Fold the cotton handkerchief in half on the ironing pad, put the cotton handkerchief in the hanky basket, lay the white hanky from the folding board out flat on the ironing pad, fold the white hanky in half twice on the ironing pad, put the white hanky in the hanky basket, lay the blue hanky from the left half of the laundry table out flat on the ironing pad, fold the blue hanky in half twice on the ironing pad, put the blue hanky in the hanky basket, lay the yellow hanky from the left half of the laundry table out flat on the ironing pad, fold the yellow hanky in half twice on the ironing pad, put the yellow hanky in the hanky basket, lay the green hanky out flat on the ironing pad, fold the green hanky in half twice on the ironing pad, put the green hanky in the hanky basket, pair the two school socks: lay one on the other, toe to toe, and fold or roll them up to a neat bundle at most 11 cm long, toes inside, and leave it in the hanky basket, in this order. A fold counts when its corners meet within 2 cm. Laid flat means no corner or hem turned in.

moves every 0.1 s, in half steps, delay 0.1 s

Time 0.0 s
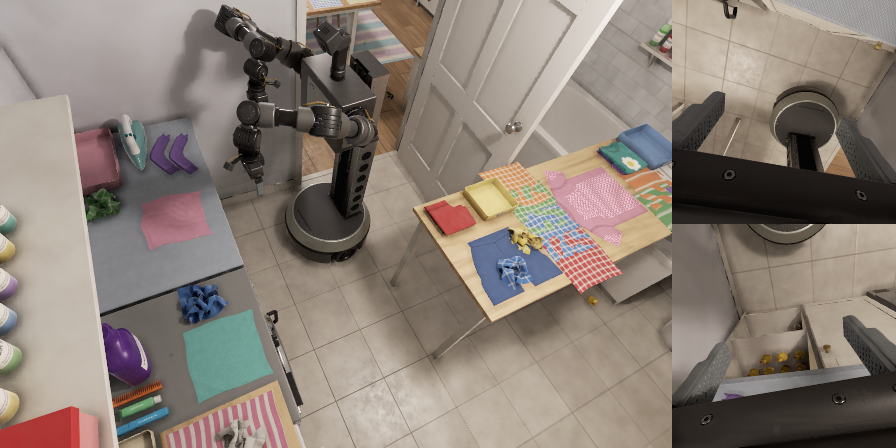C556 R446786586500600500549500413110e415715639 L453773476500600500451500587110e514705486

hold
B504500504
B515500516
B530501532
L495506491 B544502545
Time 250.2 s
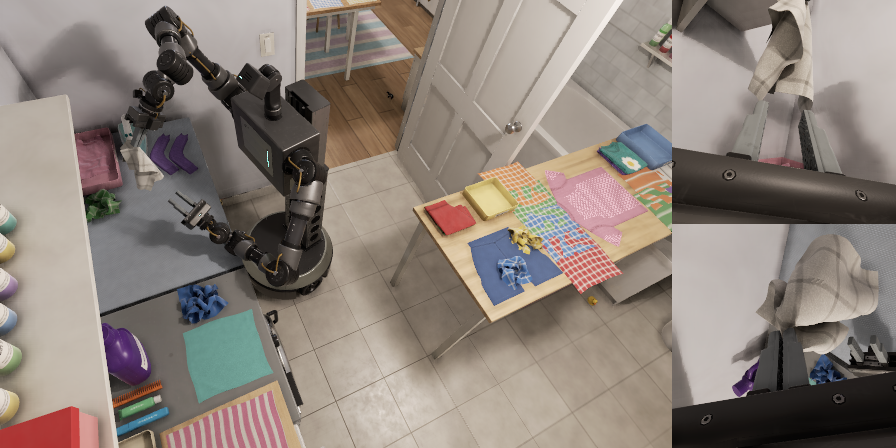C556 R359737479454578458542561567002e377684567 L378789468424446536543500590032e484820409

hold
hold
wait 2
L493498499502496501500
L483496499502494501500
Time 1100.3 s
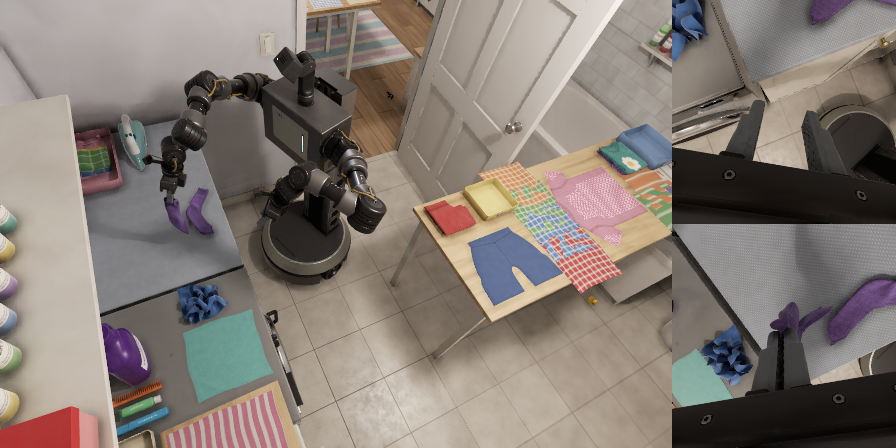C556 R381780455476595479498521598003e409717532 L461792449450587500514509599038e550738422

hold
hold
hold
hold
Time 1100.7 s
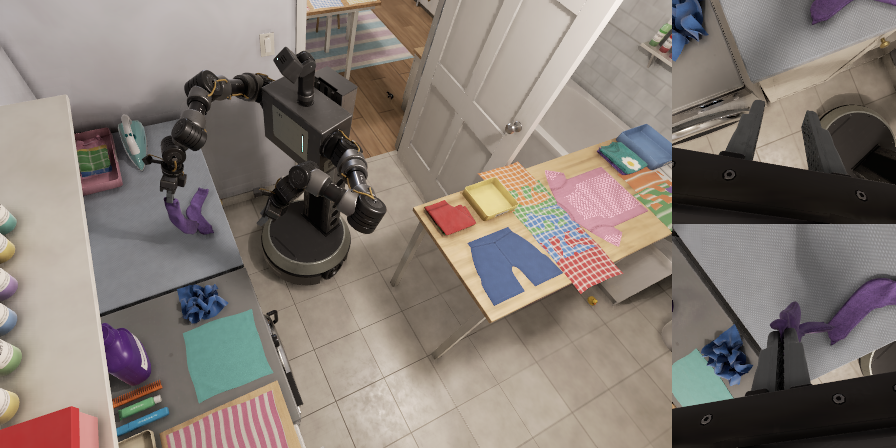C556 R381780455476595479498521598003e409717532 L461792449450587500514509599038e550738422

hold
hold
hold
hold
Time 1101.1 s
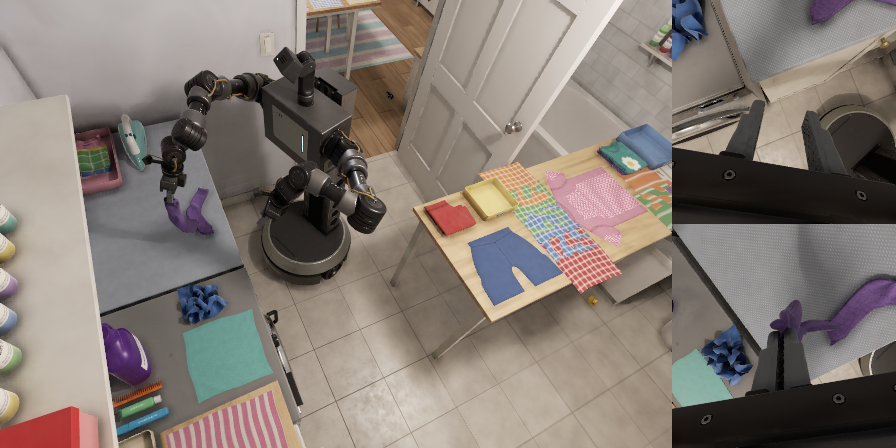C556 R381780455476595479498521598003e409717532 L461792449450587500514509599038e550738422

hold
hold
hold
hold
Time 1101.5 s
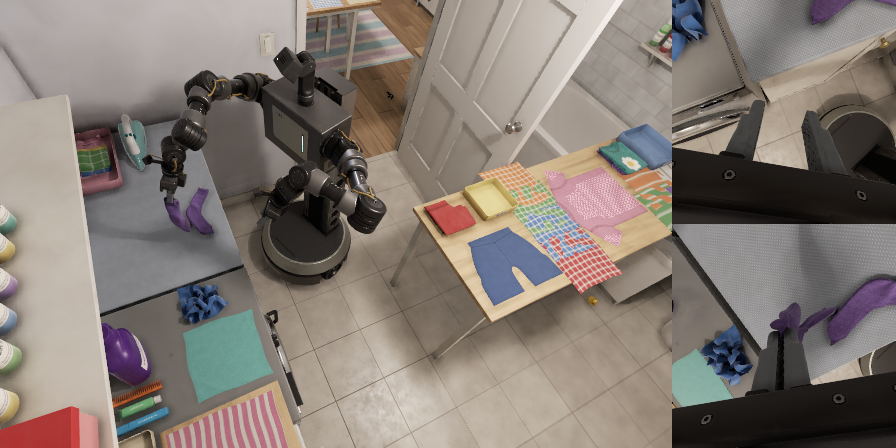C556 R381780455476595479498521598003e409717532 L461792449450587500514509599038e550738422

hold
hold
hold
hold
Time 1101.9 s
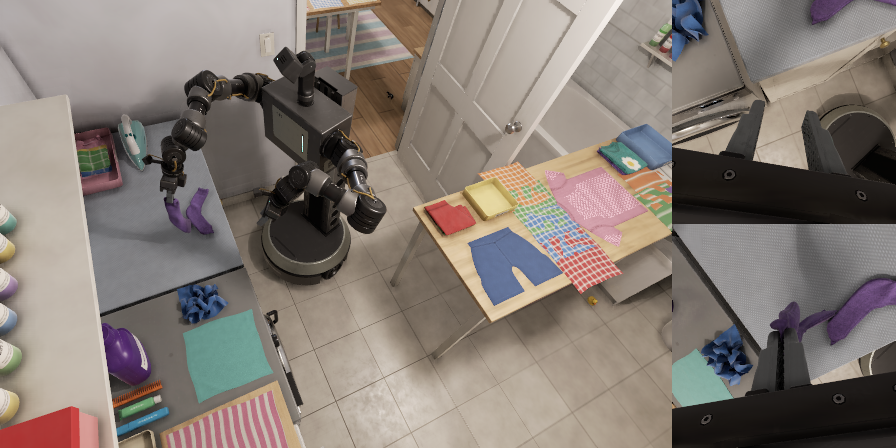C556 R381780455476595479498521598003e409717532 L461792449450587500514509599038e550738422

hold
hold
hold
hold
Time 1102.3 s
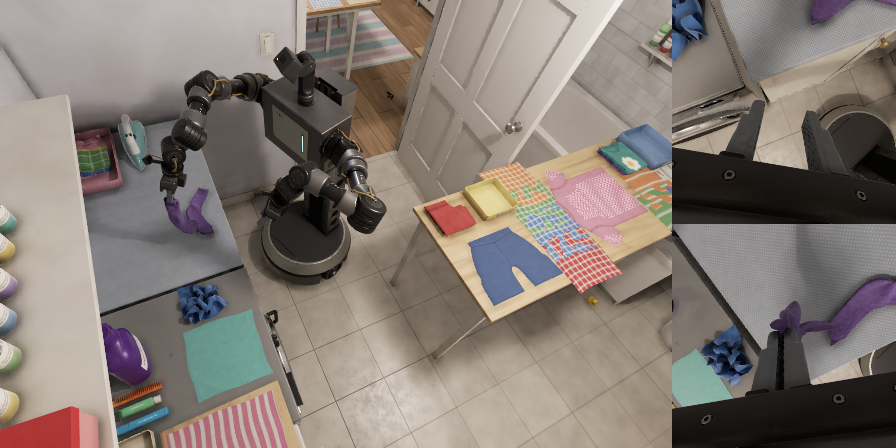C556 R381780455476595479498521598003e409717532 L461792449450587500514509599038e550738422

hold
hold
hold
hold
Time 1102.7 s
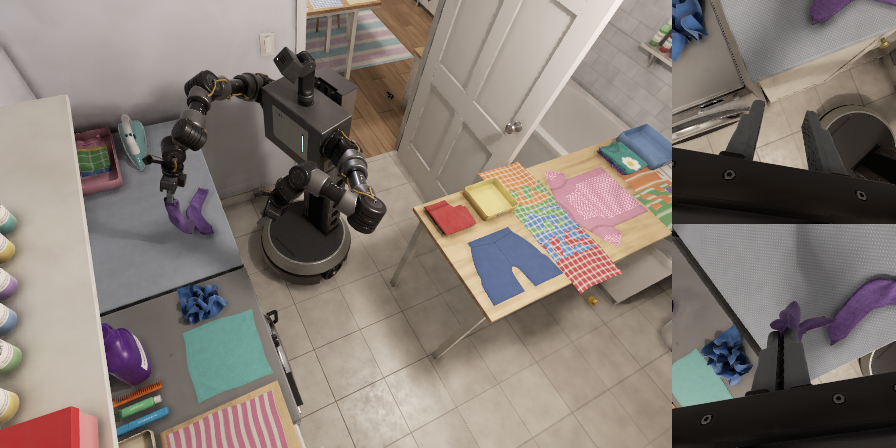C556 R381780455476595479498521598003e409717532 L461792449450587500514509599038e550738422

hold
hold
hold
hold
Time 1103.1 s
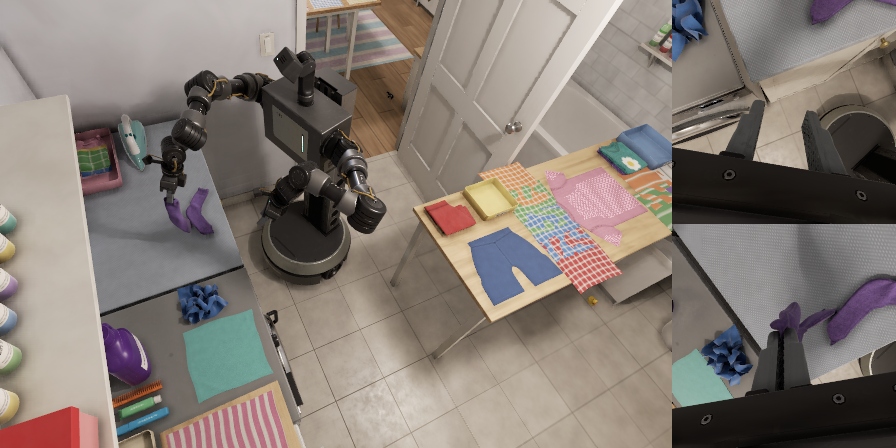C556 R381780455476595479498521598003e409717532 L461792449450587500514509599038e550738422

hold
hold
hold
hold
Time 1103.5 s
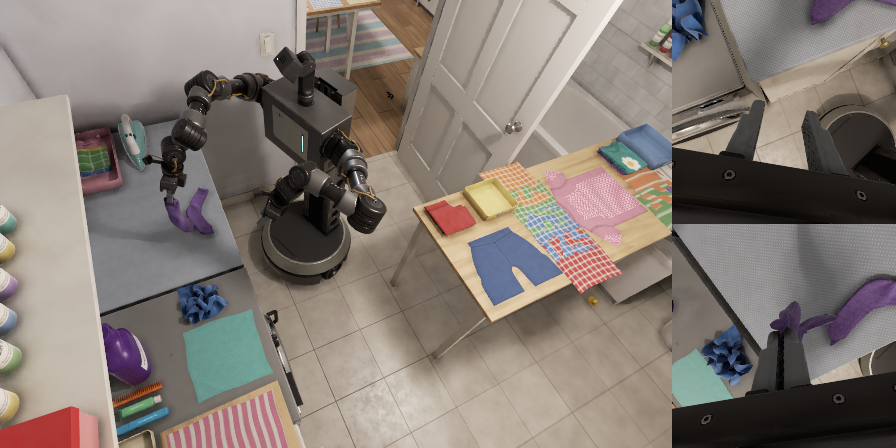C556 R381780455476595479498521598003e409717532 L461792449450587500514509599038e550738422

hold
hold
hold
hold
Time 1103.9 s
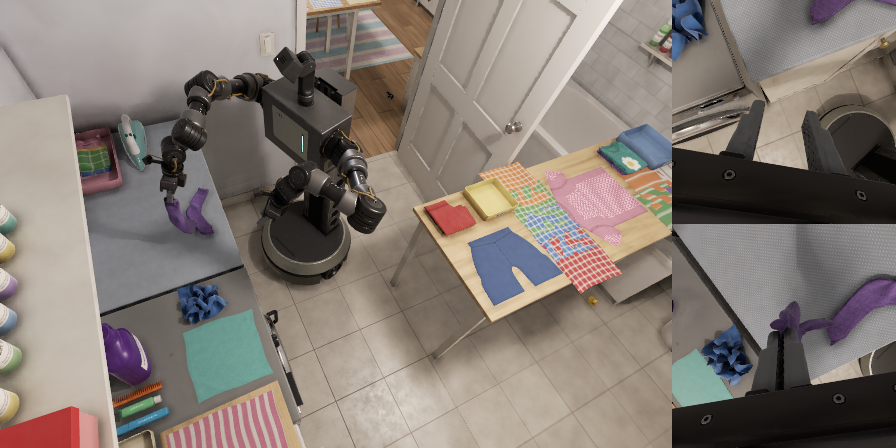C556 R381780455476595479498521598003e409717532 L461792449450587500514509599038e550738422

hold
hold
hold
hold
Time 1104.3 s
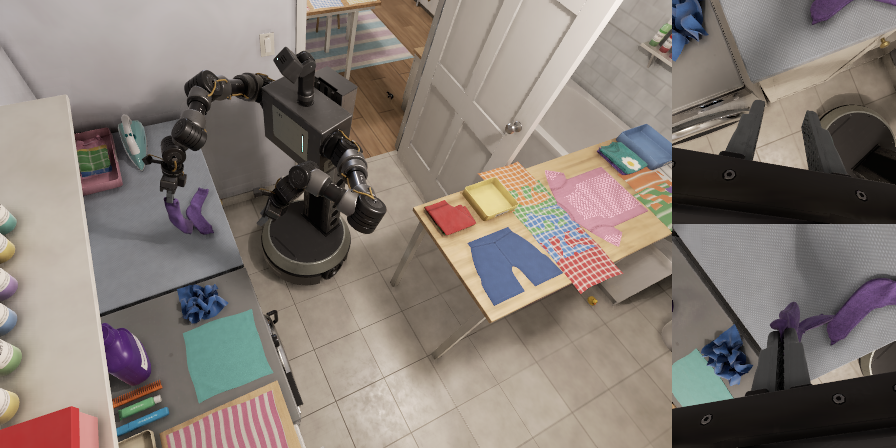C556 R381780455476595479498521598003e409717532 L461792449450587500514509599038e550738422

hold
hold
hold
hold
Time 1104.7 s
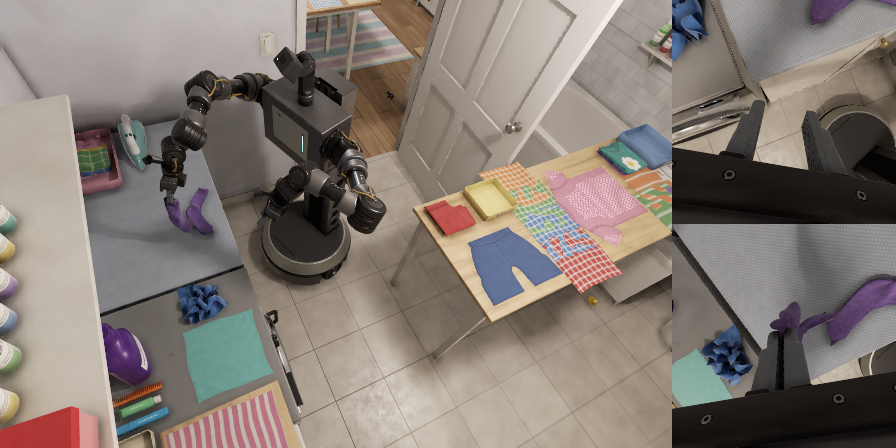C556 R381780455476595479498521598003e409717532 L461792449450587500514509599038e550738422

hold
hold
hold
hold
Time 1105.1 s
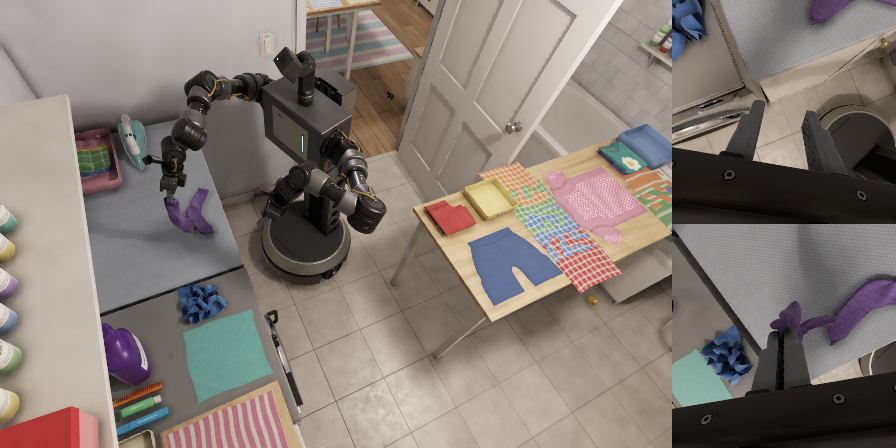C556 R381780455476595479498521598003e409717532 L461792449450587500514509599038e550738422

hold
hold
hold
hold
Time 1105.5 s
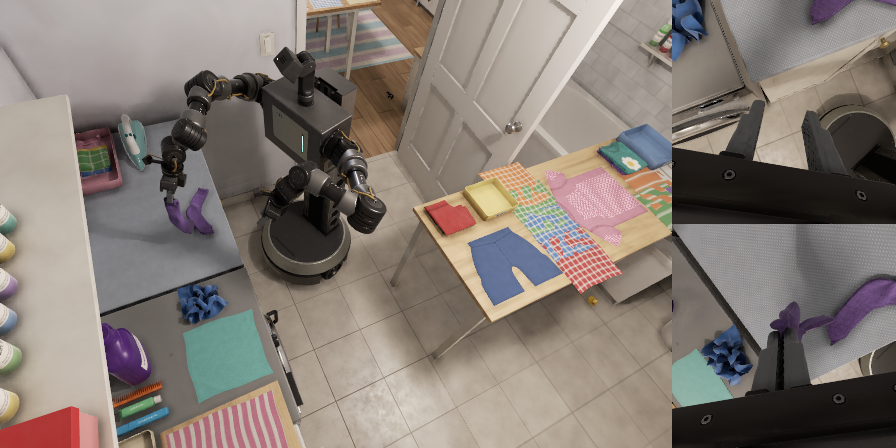C556 R381780455476595479498521598003e409717532 L461792449450587500514509599038e550738422

hold
hold
hold
R502500501501508498500
R505500503499514497500
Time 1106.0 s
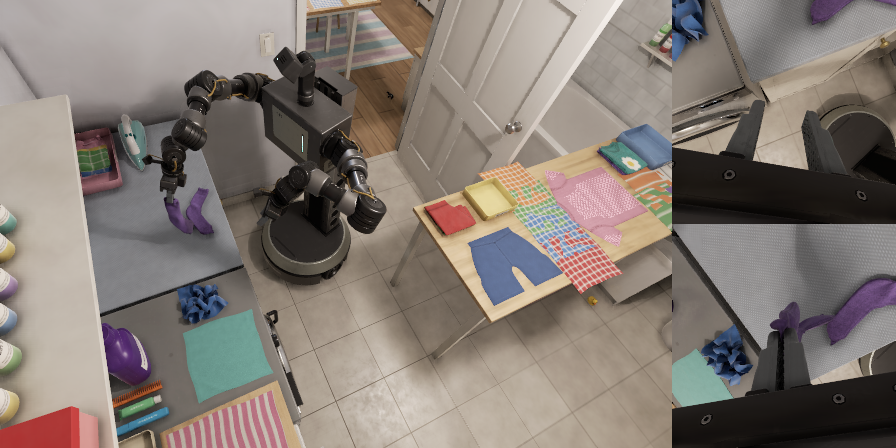C556 R382780456476595479500521598003e409717532 L461792449450587500514509599038e550738422

R508500502495522496500
R510500503495526496500
R509500504496528494500
R509502504496528494500e506496501
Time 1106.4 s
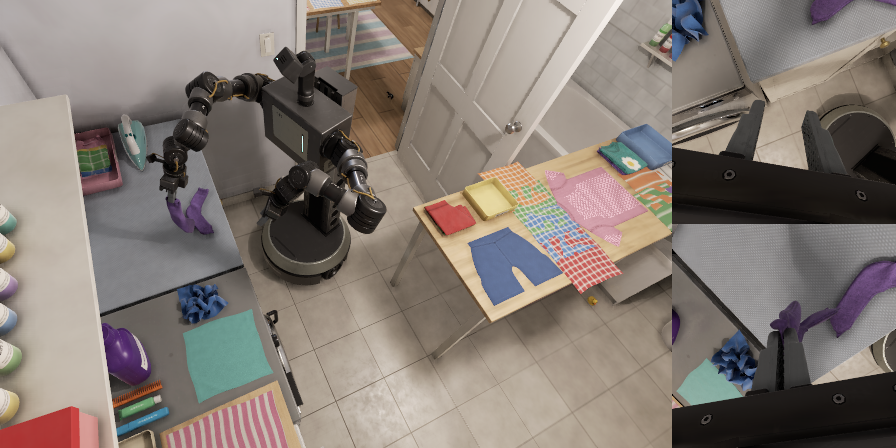C556 R383780456476595481515523596003e409718531 L461792449450587500514509599038e550738422

R509502504495528493500e505490504
R511500505494528495500e503492504
R509500504494528495500e504494500
R510500503495528496500e509494500
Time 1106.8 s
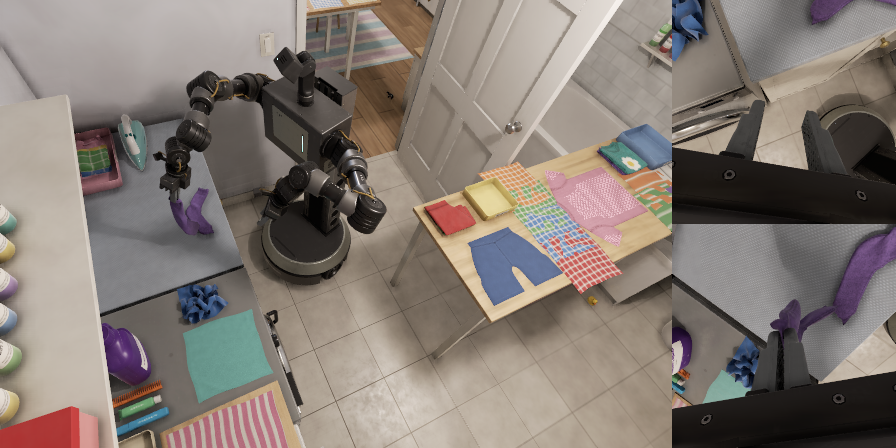C556 R385780457476595482535526590003e410717531 L461792449450587500514509599038e550738422

R510500503496528494500
R512500503495528493500
R509502504495530493500
R509502504496530494500e508496502
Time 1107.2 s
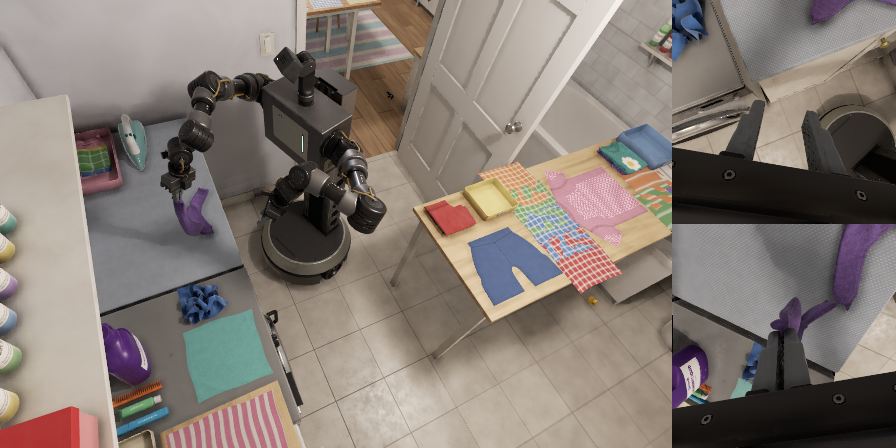C556 R387780457476596483553527580003e412716531 L461792449450587500514509599038e550738422

R509500504495528496500
R512498503495526496500
R512500503495528493500e504496502
R510502503495528493500e506496501
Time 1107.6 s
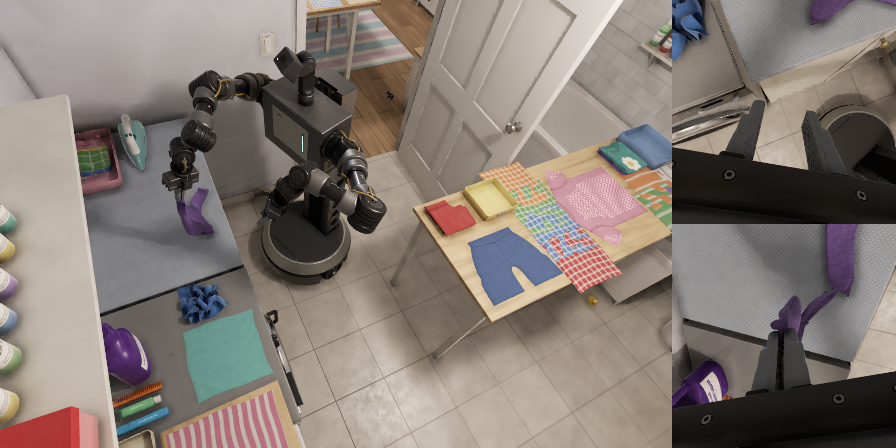C556 R389780458477596484569527567003e413716531 L461792449450587500514509599038e550738422

R509502504495528496500e504498500
R509500504495528496500e503498499
R510500503495530493500e504494502
R510500503495530493500
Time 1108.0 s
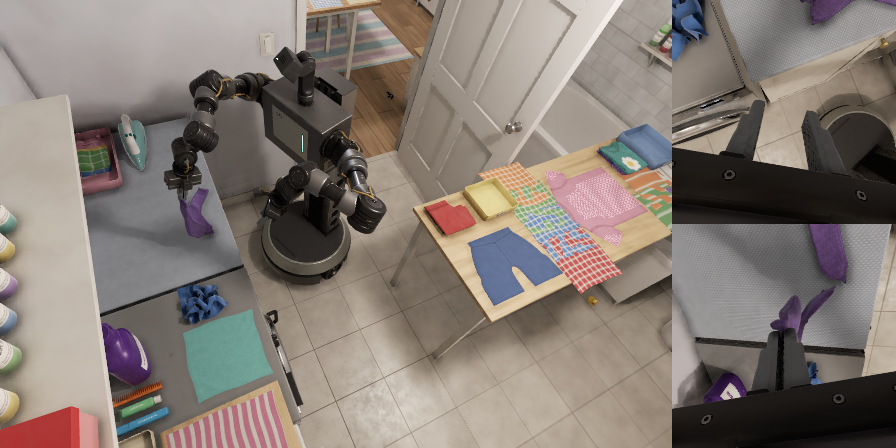C556 R392781458478597486584526548003e414715531 L461792449450587500514509599038e550738422

R510500503495528496500
R510502503495526496500
R510502503495524496500e502494505
R507500503496524494500
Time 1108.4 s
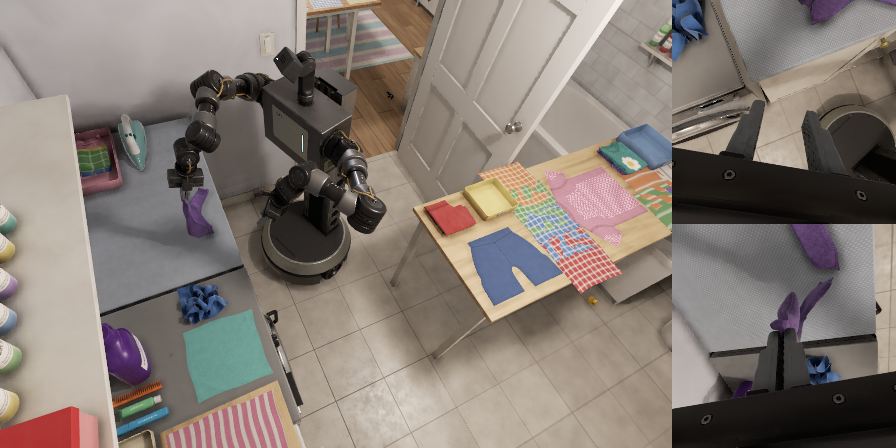C556 R393781459479597486591525532003e414715531 L461792449450587500514509599038e550738422

R505498504495518496500
R505500503497512496500
hold
hold
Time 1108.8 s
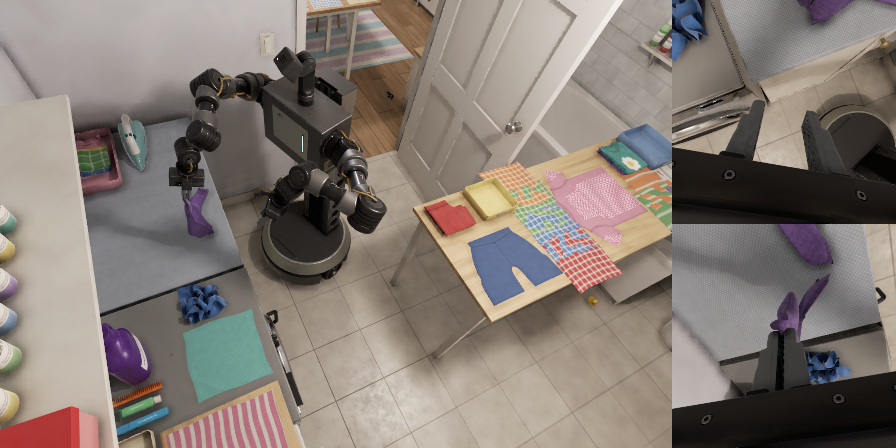C556 R395781459480597487595523521003e414714531 L461792449450587500514509599038e550738422

hold
hold
hold
hold
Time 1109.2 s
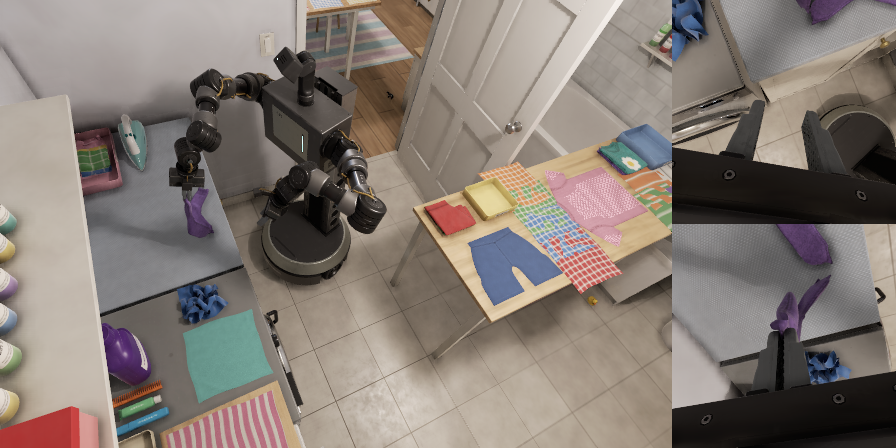C556 R395781459480597487595523521003e414714531 L461792449450587500514509599038e550738422

hold
hold
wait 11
R500506500500502500500
R501514498
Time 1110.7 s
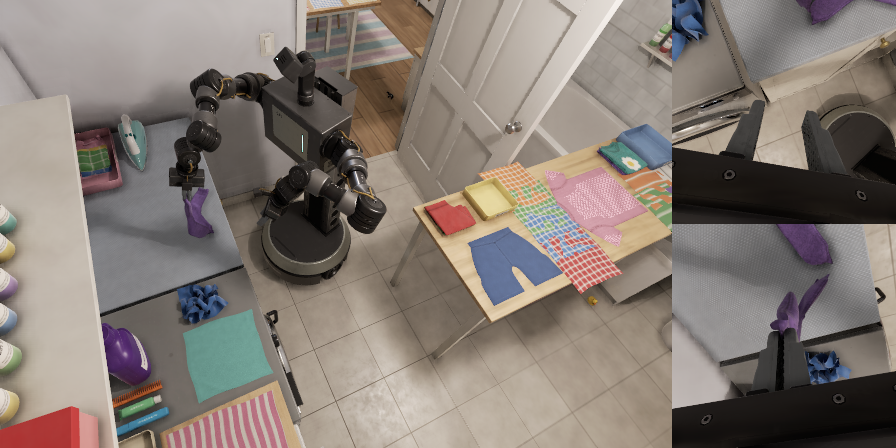C556 R395781459480597487595523521003e414715531 L461792449450587500514509599038e550738422

R504524497498504499500
R504530497498504499500
R503532504
R501530507500502500500
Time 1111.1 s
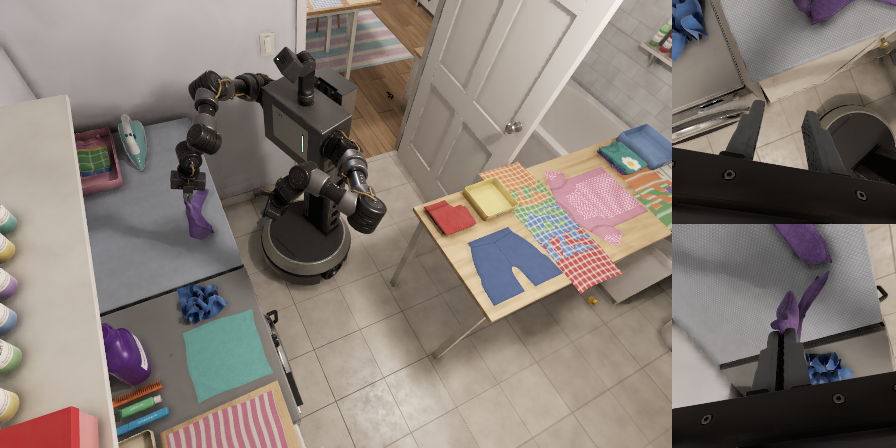C556 R395785459480597487596523518003e412716531 L461792449450587500514509599038e550738422

R498522517
R496514527500502500500
R493510532
R493508532
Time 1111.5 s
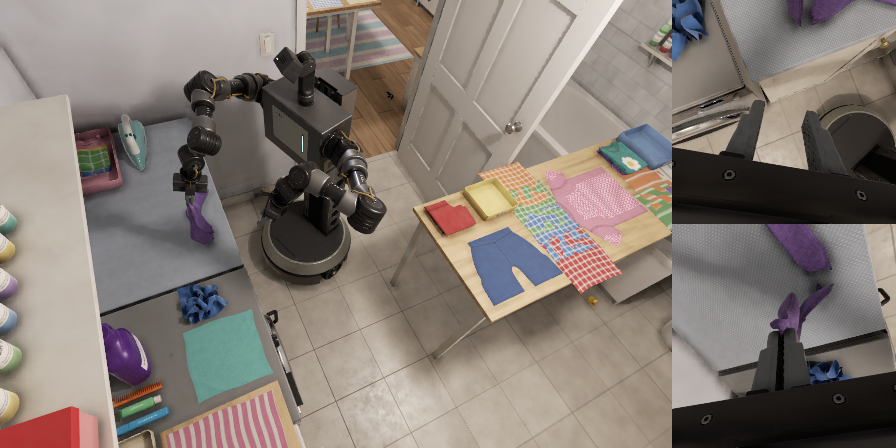C556 R395790463479597487596523517003e405717534 L461792449450587500514509599038e550738422

R494510530502500501500e482484523
R495510529504498502500e491478522
R497514530504494502500e488484521
R497514530502490501500
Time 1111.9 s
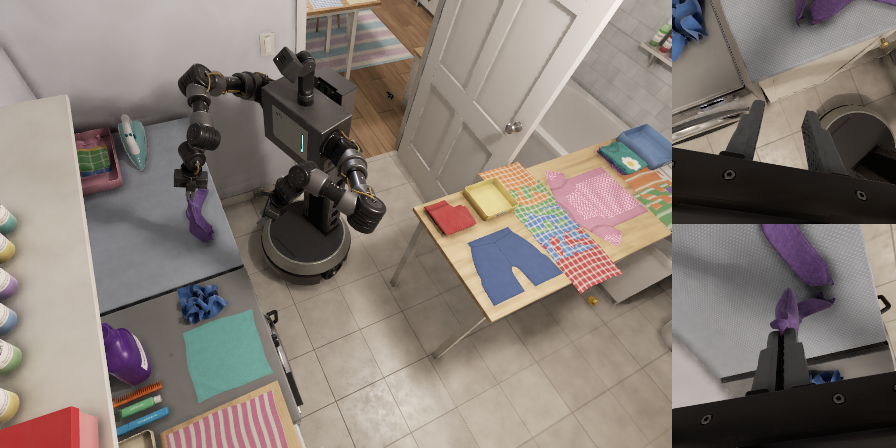C556 R394792468479597488596523518003e402714538 L461792449450587500514509599038e550738422

R495518529503488504500
R496518527503486504500
R499520526505486504500
R500518527505486504500
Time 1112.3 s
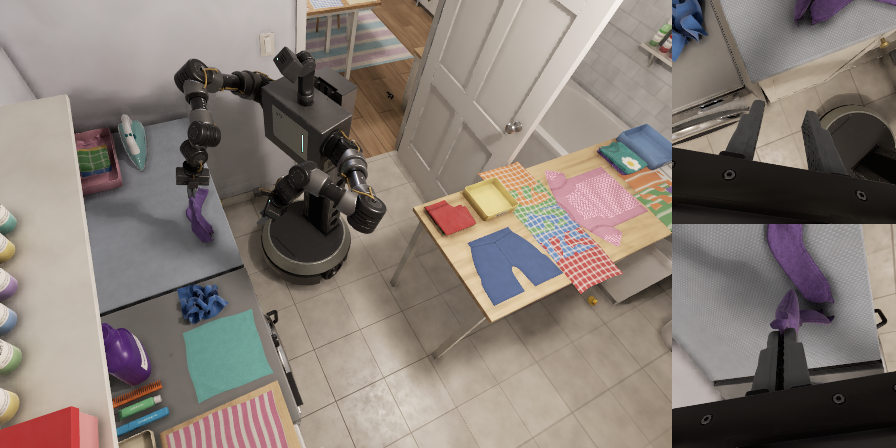C556 R393796474478597488593525527003e397713542 L461792449450587500514509599038e550738422

R499518524503486504500
R498516521503488504500
R498512517503492504500
R498508513501494503500
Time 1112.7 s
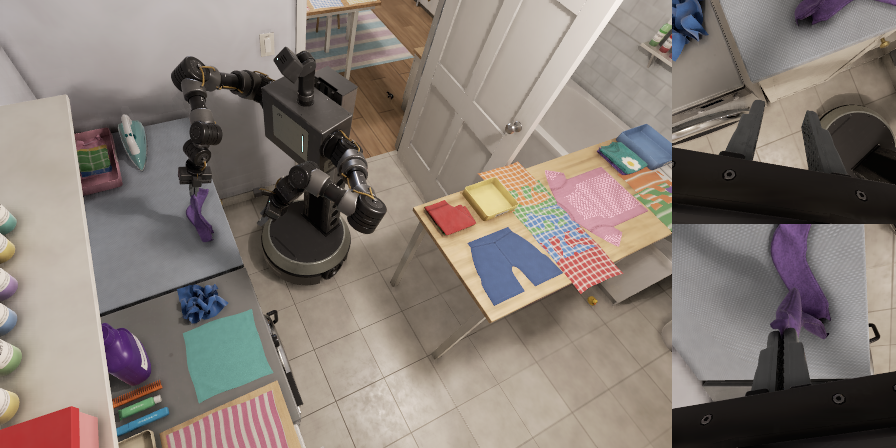C556 R393800479476596488589527536003e395713544 L461792449450587500514509599038e550738422

hold
hold
hold
hold
hold
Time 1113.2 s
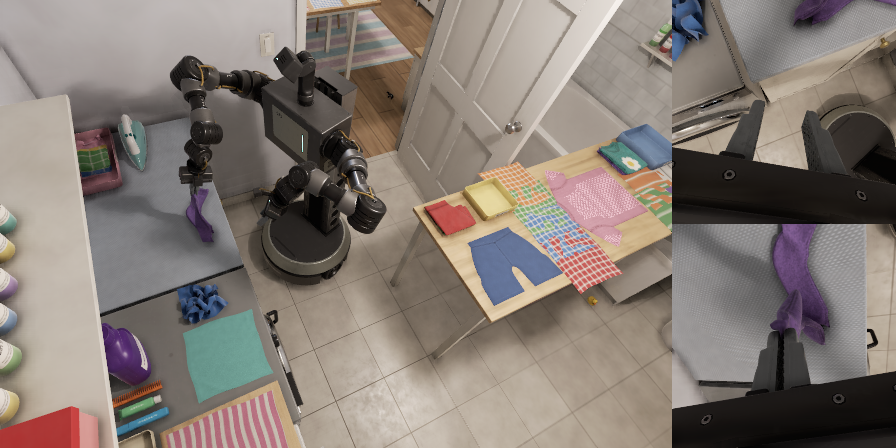C556 R393801480475596487588528538003e394713545 L461792449450587500514509599038e550738422

hold
R499502506502492501500
R498504513503486504500
R496506518504478506500
R494506522505474507500
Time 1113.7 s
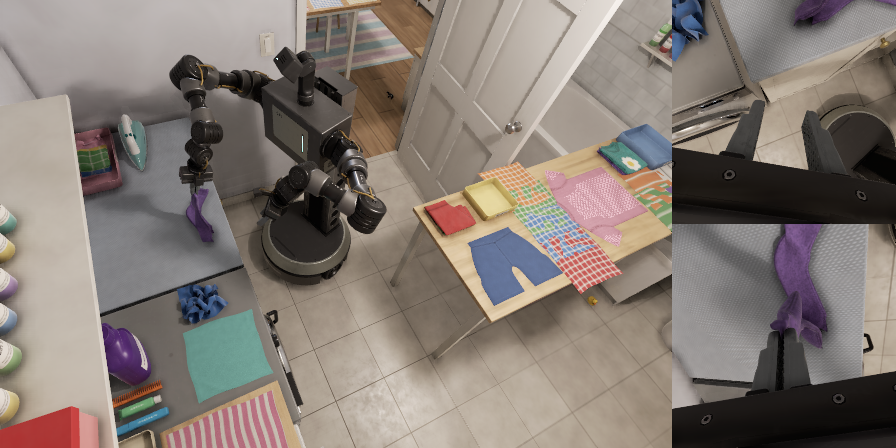C556 R392801482475596487585529544003e394713546 L461792449450587500514509599038e550738422

R495508524505470507500
R496508522505470507500e494488517
R496508522505470507500
R496506522505470507500
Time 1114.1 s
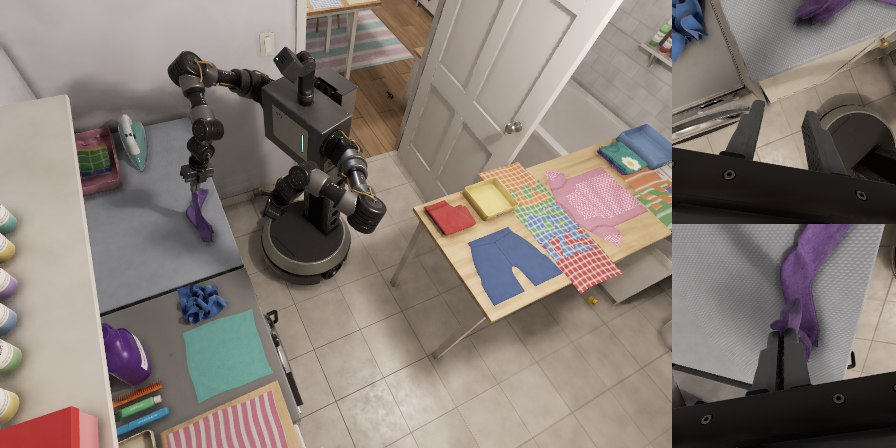C556 R391803487472595485570531564003e392711550 L461792449450587500514509599038e550738422

R496508522505470507500
R497510521505470507500
R498510519505470509500
R497510516504470511500
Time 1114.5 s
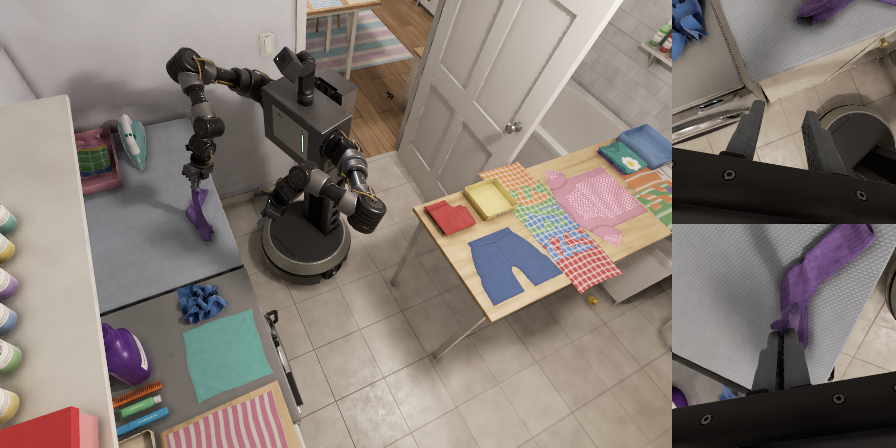C556 R391805491471594483556531577003e390710552 L461792449450587500514509599038e550738422

R497510514504470511500
R498510513505472509500
R497512514505472509500e501494507
R497512514504472511500e500494509
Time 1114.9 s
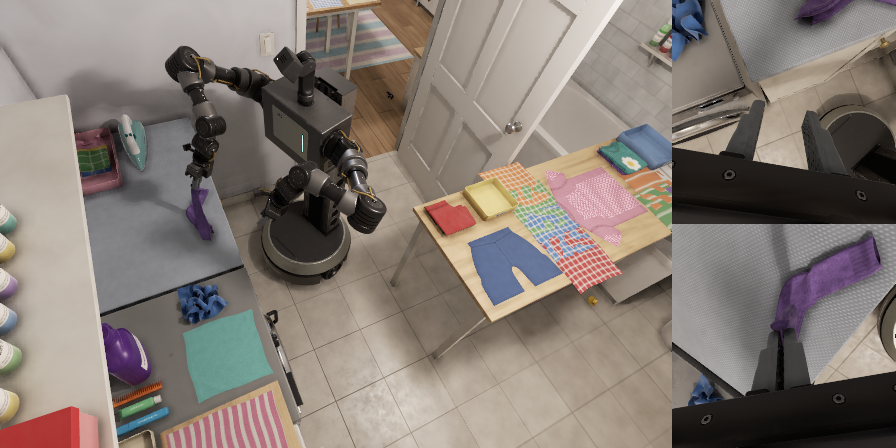C556 R390807494468593479536532588003e389710554 L461792449450587500514509599038e550738422

R500510513502472510500e496498509
R498508513503474508500
R497506510504482506500
R499506506503488504500
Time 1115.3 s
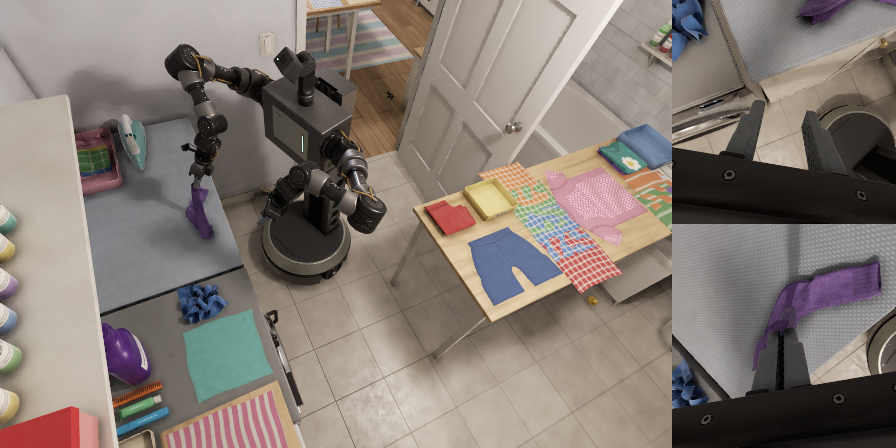C556 R390809496467591475515532594003e388709556 L461792449450587500514509599038e550738422

R501504503501494503500
hold
hold
hold
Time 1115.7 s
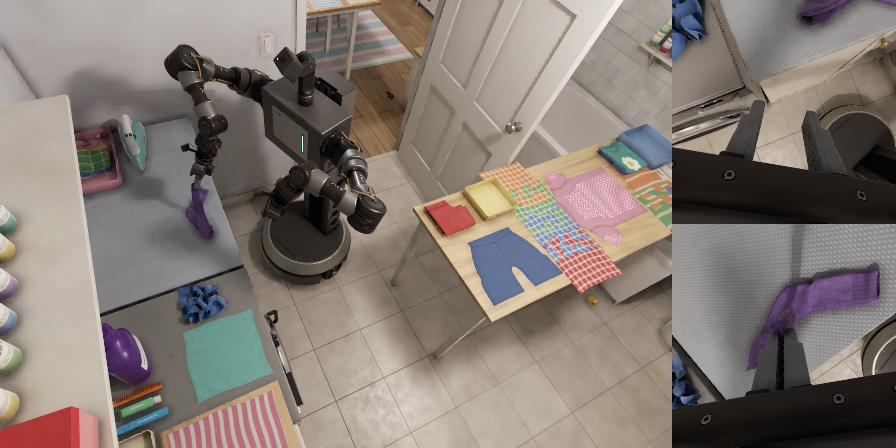C556 R390810497466591474513531594003e388709556 L461792449450587500514509599038e550738422

R495498502500498500500
R490498502500494500500
R486500502501492503500
R481500502501492503500
R479500501500490504500
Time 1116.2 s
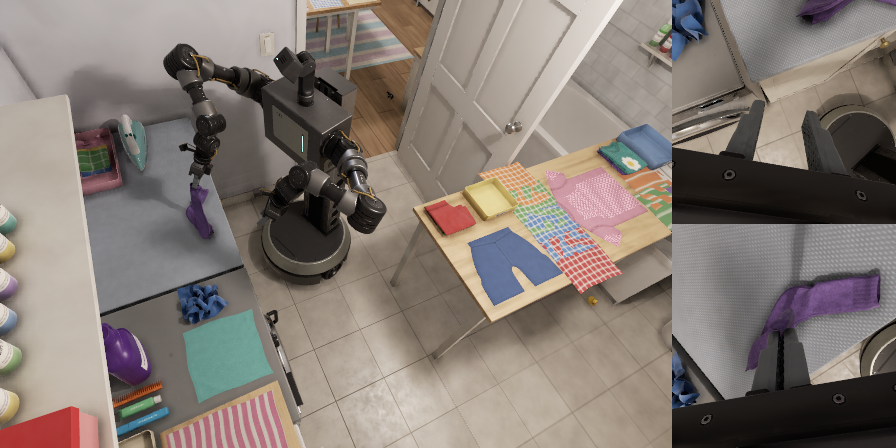C556 R388810497466590473508531595003e386710558 L461792449450587500514509599038e550738422

R479500501500490504500
R479500503501490503500
R479498503501490503500e480510515
R479500503501490503500e475516515
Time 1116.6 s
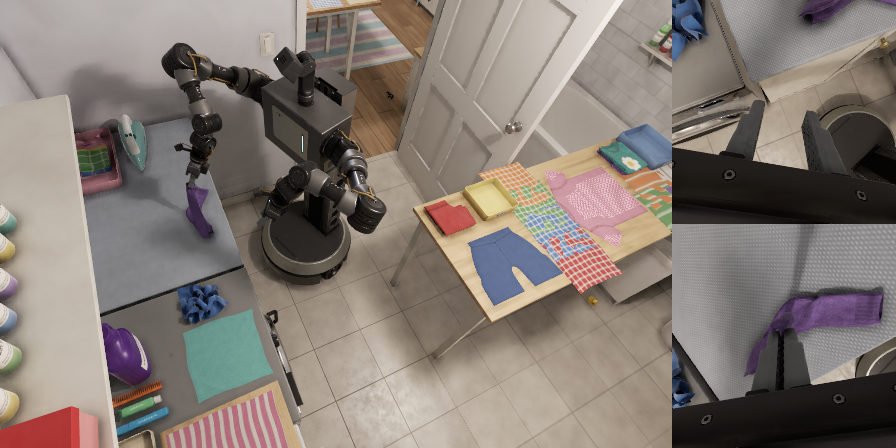C556 R383810497466590472501531595003e383711561 L461792449450587500514509599038e550738422

R480500504502492505500e476518513
R483500503501492503500e485512513
R484500501501492503500e490506511
R487498500501494503500
